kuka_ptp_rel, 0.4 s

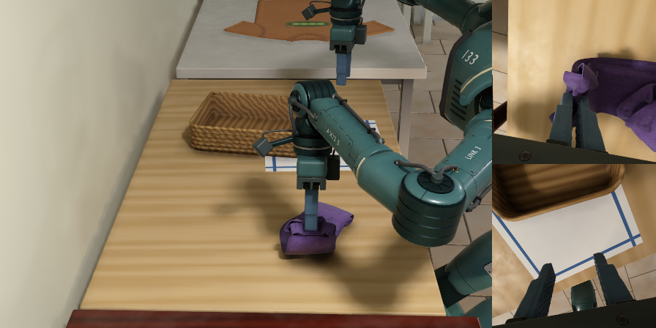R joints 103 48 -82 116 -74 102 -109, 382 -175 161, 0 0 -100, 0 -100 0, 46. L joints 78 73 -69 125 88 -109 60, 352 336 84, -3 17 -99, 17 -97 -17, 6. Torso joints 255. Base. Camera 138 1476 758, 25 -86 -44, -96 -27 -2

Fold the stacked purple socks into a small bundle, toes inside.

L: PTP_REL {A1 8.94, A2 -7.51, A3 -8.54, A4 0.22, A5 0.09, A6 -4.09, A7 4.23}
L: GRIP(5.8)
